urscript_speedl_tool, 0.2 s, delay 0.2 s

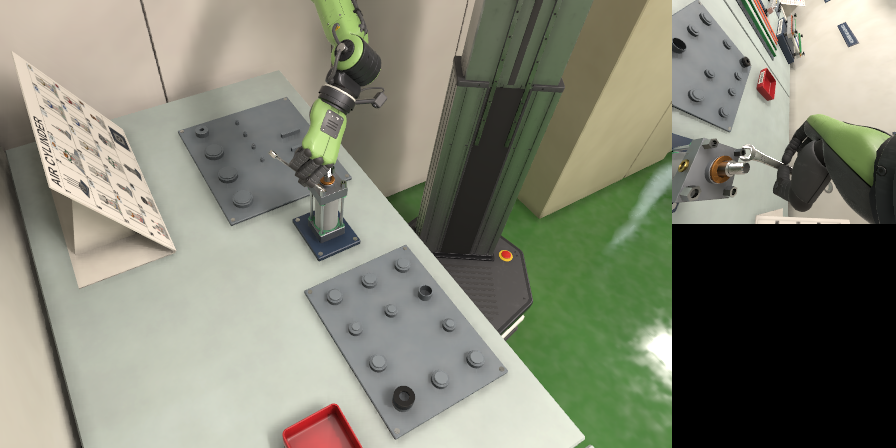R -46 682 674, -57 82 -5, 2 -4 -100, 0, tips 18 35 107, 19 54 107, 7 45 65, -10 42 58. Base. Camera 881, 2 77 64, 100 -3 0

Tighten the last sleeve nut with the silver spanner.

speedl(in_tool([0.003, 0.003, 0.000, 0.07, -0.09, -0.05]), a=5)
rq_move(255)
set_thumb([0.000, 0.000, 0.000])
set_index([0.000, 0.000, 0.000])
set_middle([0.000, 0.000, 0.000])
set_ring([0.000, 0.000, 0.000])
set_base([0.000, 0.000, 0.00])
